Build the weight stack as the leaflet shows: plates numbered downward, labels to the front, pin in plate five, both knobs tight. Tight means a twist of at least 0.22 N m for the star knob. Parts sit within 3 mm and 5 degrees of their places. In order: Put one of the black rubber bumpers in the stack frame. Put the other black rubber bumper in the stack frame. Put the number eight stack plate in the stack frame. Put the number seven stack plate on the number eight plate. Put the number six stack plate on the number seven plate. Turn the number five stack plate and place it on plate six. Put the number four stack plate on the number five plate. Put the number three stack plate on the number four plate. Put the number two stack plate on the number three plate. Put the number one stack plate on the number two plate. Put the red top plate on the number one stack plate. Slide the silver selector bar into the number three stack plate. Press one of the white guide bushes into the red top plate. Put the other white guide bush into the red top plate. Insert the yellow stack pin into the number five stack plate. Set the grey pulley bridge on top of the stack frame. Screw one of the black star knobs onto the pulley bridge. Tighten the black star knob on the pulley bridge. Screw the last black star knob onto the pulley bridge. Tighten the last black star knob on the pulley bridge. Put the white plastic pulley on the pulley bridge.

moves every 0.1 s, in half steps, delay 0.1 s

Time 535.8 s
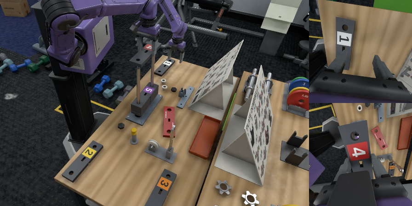C544 R500635475501600501590500457058e433569425 L545701565500600500587500451072e496602619

hold
hold
R497494499
R498494501e506506494
R498498501498500501500
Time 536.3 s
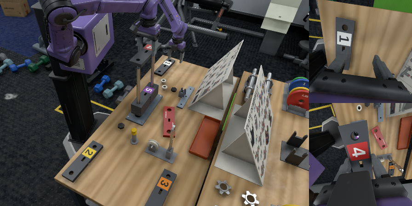C544 R500635475501600501590499457058e433568426 L545701565500600500587500451072e496602619

R500500500e514512488
R499506498
R500508500499502503500e516514484
R498510501
R498510501e514514485
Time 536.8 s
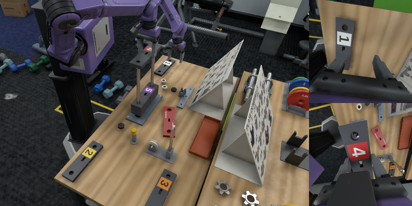C544 R500638475500600500590500456058e436571423 L545701565500600500587499451072e496602619

R497512502
R497512502
R497512502500500500500
R498510501
R498508501
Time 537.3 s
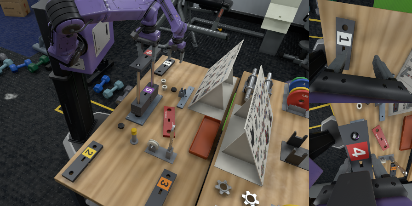C544 R500642475500600500590500456058e438573421 L545701565500600500587500451072e496602619

R498506501
R497504499
R497500499
hold
hold
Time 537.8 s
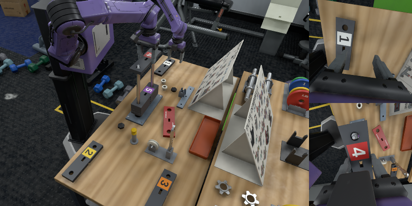C544 R500645475500600500590501456058e439573421 L545701565500600500587500451072e496602619

hold
R498496501499500498500
R498500501
R498508501498500497500
R498514501497500495500
R499520503497500495500
R498526501495500496500
